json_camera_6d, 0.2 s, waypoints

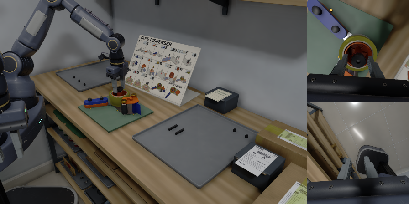R -329 120 571, 0 88 47, -94 16 -30, 30. L -166 -67 1202, 0 88 48, 53 -40 75, 47. Base. Camera 607, 0 -88 -47
{"right": {"position": [-0.329, 0.120, 0.571], "rotation": [0.342, 0.445, -0.828, -0.940, 0.164, -0.300], "gripper": 0.030}, "left": {"position": [-0.166, -0.067, 1.202], "rotation": [-0.848, -0.254, 0.464, 0.529, -0.403, 0.747], "gripper": 0.047}, "base": [0.000, 0.000, 0.000]}

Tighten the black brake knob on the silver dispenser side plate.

{"right": {"position": [-0.329, 0.119, 0.571], "rotation": [0.342, 0.445, -0.828, -0.940, 0.164, -0.300], "gripper": 0.030}, "left": {"position": [-0.166, -0.067, 1.202], "rotation": [-0.850, -0.254, 0.462, 0.527, -0.403, 0.748], "gripper": 0.027}, "base": [0.000, 0.000, 0.000]}
